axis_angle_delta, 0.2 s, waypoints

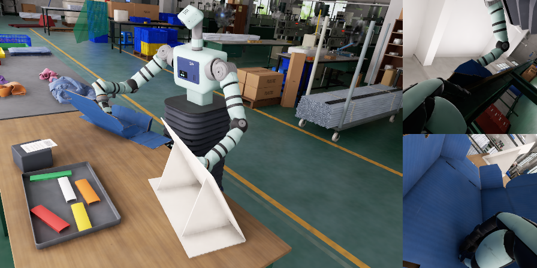R 540 -150 813, 3 0 -100, 23 97 1, 0, tips 13 35 102, 17 44 103, 4 46 104. L 388 220 723, 21 -80 -56, -15 54 -83, 81, tips 12 11 103, 18 -87 105, 3 -90 105. Base. Camera 1300 1231 1462, -68 -61 -40, -70 71 10

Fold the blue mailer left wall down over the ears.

right position: -0.1 -0.1 -0.5; rotation: -0.92 0.38 -0.09 0.3; gripper: 0.1; thumb: 0.0 -0.3 0.1; index: 0.0 0.2 0.1; middle: 0.0 0.1 0.1
left position: 0.2 -0.2 0.8; rotation: 0.14 0.99 0.04 0.1; thumb: 0.0 0.0 0.0; index: 0.0 -0.1 -0.1; middle: 0.0 0.0 0.0
base: 0.0 0.0 0.0
